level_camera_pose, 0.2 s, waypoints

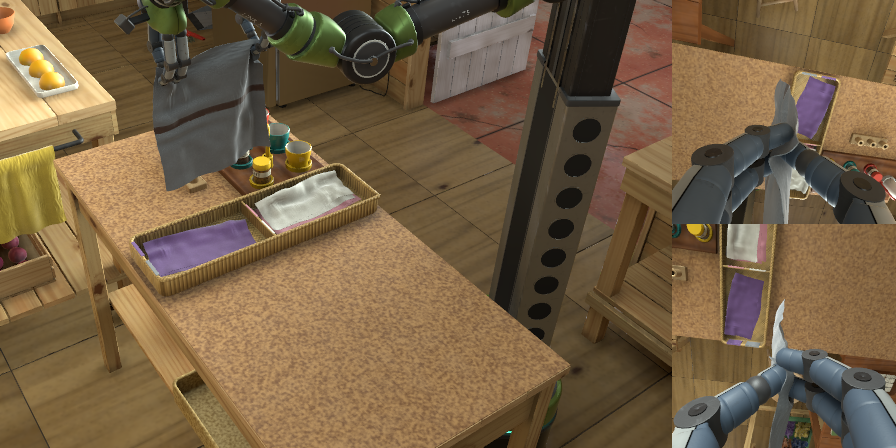R -119 628 1325, -3 100 -3, 74 0 -67, 0, tips 0 -3 142, 12 3 144, -12 4 145. L -260 630 1204, -4 100 4, -65 -6 76, 0, tips 0 4 146, 12 -2 147, -12 -5 148. Base. Camera 1183, 2 61 79, 100 -3 0
R470657581497600497574500433000t500500500i500500500m500500500 L435657551496600504435494576000t500500500i500500500m500500500 B500500500

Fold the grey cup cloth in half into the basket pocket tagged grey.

R471657581497600497574500433000t500512493i500489495m500488494 Lt500478487i500517491m500520489 B497491462
